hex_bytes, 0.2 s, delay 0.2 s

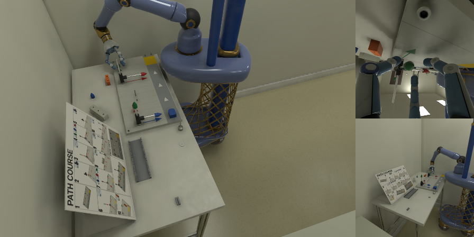R -357 812 1114, 46 61 -65, 89 -27 38, 51, tips 0 -41 147, 26 14 147, -25 14 147. Base. Camera 868, -1 77 64, 100 1 0

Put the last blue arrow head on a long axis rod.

800800800800800800A90800829800800800800800800800800800800
